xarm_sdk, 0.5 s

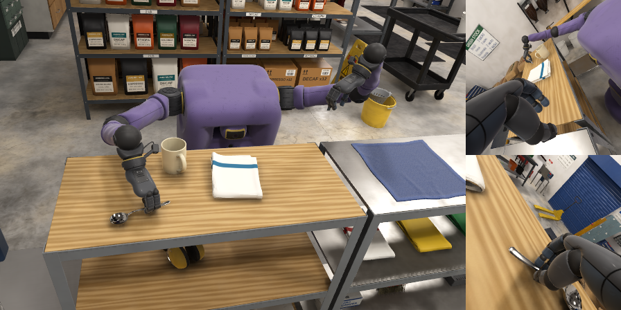R 706 -361 1016, 6 -5 -100, 93 37 4, 4, tips 17 31 106, 26 50 107, 7 50 107. L 449 310 1181, 0 0 -100, -35 94 0, 32, tips 17 -16 106, 26 -64 107, 7 -64 107. Camera 1459 -345 1743, -78 22 -59, 22 97 8
right.set_servo_cartesian([706.3, -360.8, 1016.2, 177.9, 3.7, 111.6])
right.set_gripper_position(44)
right.move_thumb(16.8, 30.6, 105.7)
right.move_index(26.3, 50.4, 106.8)
right.move_middle(7.2, 50.5, 106.8)
left.set_servo_cartesian([448.7, 310.3, 1180.8, 179.9, -0.2, -159.6])
left.set_gripper_position(332)
left.move_thumb(16.7, -16.1, 105.5)
left.move_index(26.3, -64.0, 106.6)
left.move_middle(7.2, -64.0, 106.6)

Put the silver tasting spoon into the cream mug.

right.set_servo_cartesian([700.7, -361.3, 1028.0, 177.9, -3.5, 110.6])
right.set_gripper_position(0)
right.move_thumb(17.7, 40.0, 102.8)
right.move_index(26.3, 44.4, 104.1)
right.move_middle(7.2, 47.4, 105.0)
left.set_servo_cartesian([448.5, 310.3, 1181.0, 179.9, -0.2, -159.6])
left.set_gripper_position(331)
left.move_thumb(16.9, -16.2, 105.5)
left.move_index(26.3, -64.3, 106.4)
left.move_middle(7.2, -63.6, 106.7)
